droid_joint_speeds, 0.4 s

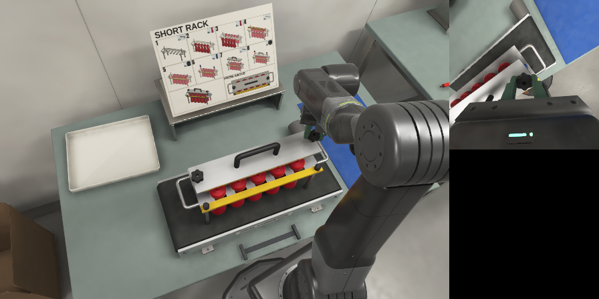R joints 25 21 98 0 61 -164, 394 -226 304, 0 0 -100, -65 -76 0, 30. Torso joints 467. Base. Camera 96 255 1082, 43 -26 -87, -50 -86 1

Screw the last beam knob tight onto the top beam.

[0.00, 0.02, 0.02, 0.00, -0.03, 0.00, 1.00, 0.000, 0.000, 0.000, 0.000]
